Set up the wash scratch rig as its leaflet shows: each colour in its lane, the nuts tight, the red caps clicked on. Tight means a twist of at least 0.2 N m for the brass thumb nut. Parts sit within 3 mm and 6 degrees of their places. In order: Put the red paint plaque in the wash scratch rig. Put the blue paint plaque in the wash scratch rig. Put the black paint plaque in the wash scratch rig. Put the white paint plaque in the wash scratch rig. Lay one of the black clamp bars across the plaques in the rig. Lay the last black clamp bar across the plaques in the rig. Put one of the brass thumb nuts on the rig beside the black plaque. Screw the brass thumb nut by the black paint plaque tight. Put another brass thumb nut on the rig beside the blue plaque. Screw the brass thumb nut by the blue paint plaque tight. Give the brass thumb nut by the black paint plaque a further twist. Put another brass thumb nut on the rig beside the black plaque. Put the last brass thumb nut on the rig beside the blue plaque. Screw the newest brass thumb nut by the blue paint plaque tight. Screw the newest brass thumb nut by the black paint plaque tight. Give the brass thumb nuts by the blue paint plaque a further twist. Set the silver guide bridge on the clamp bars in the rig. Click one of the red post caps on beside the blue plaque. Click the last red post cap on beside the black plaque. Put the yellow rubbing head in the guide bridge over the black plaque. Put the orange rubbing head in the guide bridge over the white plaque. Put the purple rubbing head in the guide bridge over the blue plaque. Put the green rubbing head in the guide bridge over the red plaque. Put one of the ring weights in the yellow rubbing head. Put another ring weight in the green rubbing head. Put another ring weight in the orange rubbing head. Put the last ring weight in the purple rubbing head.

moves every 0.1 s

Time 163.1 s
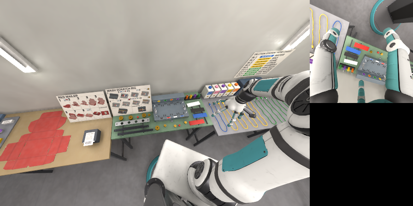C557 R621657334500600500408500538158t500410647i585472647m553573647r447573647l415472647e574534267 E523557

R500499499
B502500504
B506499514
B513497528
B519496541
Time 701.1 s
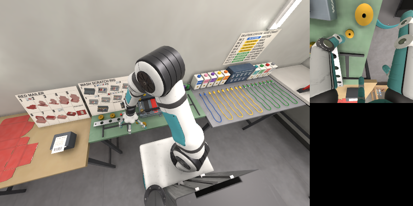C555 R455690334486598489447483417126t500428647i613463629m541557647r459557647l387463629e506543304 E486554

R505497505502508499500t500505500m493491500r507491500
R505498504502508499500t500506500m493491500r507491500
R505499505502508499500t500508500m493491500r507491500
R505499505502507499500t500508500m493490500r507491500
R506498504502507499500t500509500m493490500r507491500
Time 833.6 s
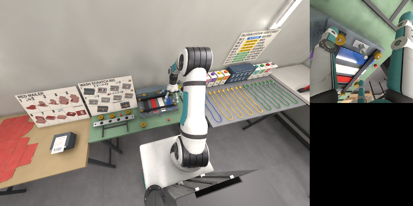C555 R539686398503597475484476404158t500408646i612464630m553573647r447573647l387463629e538557336 E486554

R498501502t500511504
R498501503
R497501503
R495501502
R495501501t500504501
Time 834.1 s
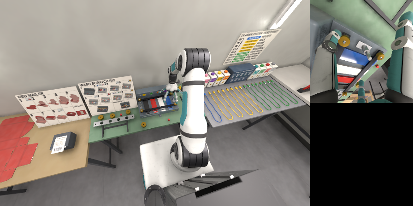C555 R538686400503597475484476404158t500414648i612464630m553573647r447573647l387463629e538559338 E486554

R495500499
R497500496t500501500
R499499495t500500499
R501499495t500500499
R501499495t500501500
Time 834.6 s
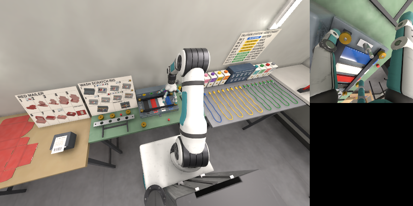C555 R536687399503597475485476404158t500411647i612464630m553573647r447573647l387463629e537559338 E486554

R501499495t500502501
R501500495
hold
R501500496
Rt500506503
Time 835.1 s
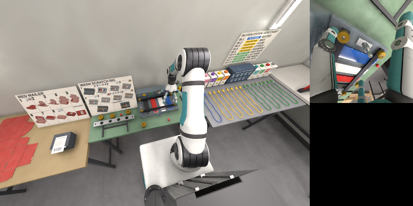C555 R536687398503597475485476404158t500407645i612464630m553573647r447573647l387463629e537558337 E486554

R502500496t500507503
R502500496
R502500495t500509503
hold
R502501495t500511504
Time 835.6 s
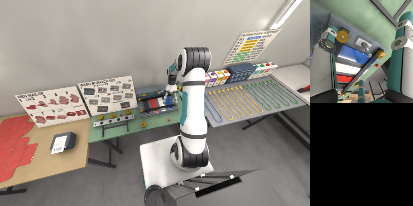C555 R537687397503597476486476404158t500406645i612464630m553573647r447573647l387463629e538557336 E486554

hold
R502500495t500513505
hold
R502501494t500514505
Rt500515505
Rt500516505
Rt500517506
Rt500518506
hold
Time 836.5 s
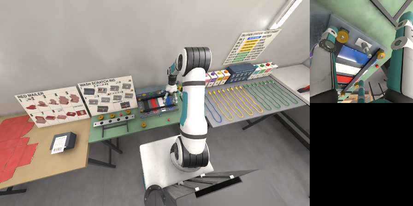C555 R537687397503597477486477404158t500406645i612464630m553573647r447573647l387463629e538557336 E486554

R503501494t500519506
R503501493
Rt500520506
R502501492t500521506
R503501492
R503501491t500522506
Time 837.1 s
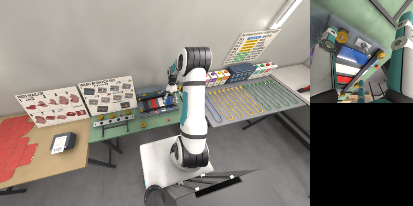C555 R537687397503597477486478404158t500406645i612464630m553573647r447573647l387463629e538557335 E486554

R503501491
R503501490t500523507
Rt500524507
Rt500526507
hold
Rt500527508
Rt500528508
Rt500529508
hold
R503501490t500530508
Rt500531508
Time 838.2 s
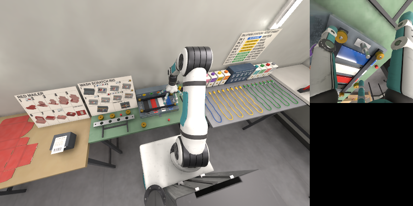C555 R538687396503597477487478403158t500406645i612464630m553573647r447573647l387463629e538556335 E486554

R503501489
R503501488t500532508
R503501488t500533508
R504501488t500534508
hold
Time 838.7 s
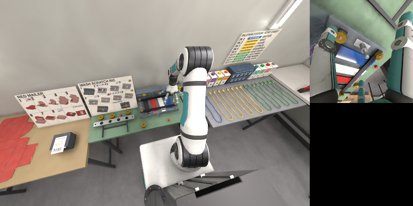C555 R538687396503597478487478403158t500405645i612464630m553573647r447573647l387463629e538556334 E486554

hold
Rt500535508
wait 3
R502502487t500536508
hold
R502502486
hold
R501502485t500537508
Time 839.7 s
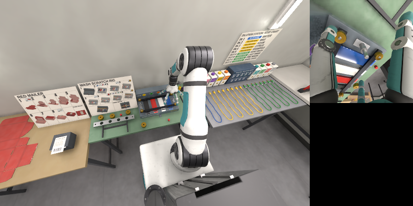C555 R538687395503598478487479403158t500405645i612464630m553573647r447573647l387463629e539556334 E486554

hold
Rt500538508
R502502486
Rt500539509
Rt500540509
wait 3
R502501485
Rt500541509
R503501484
R503502484
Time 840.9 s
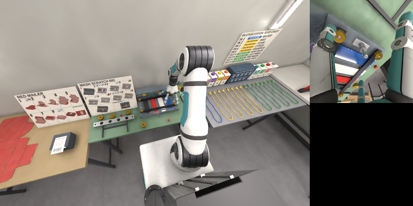C555 R538687394503598478488479403158t500402643i612464630m553573647r447573647l387463629e539555333 E486554

R503502484t500542509
R503502484
R503502483t500543509
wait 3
Rt500545509
R503502484
hold
R503503483
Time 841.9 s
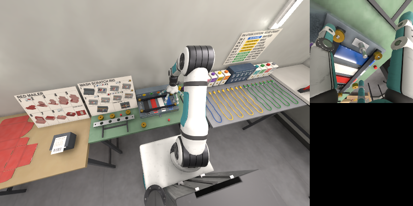C555 R539687394503598478488479403158t500401643i612464630m553573647r447573647l387463629e539555332 E486554

R504503483
R504503484
R504503484
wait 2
R504503484
hold
R505503483
hold
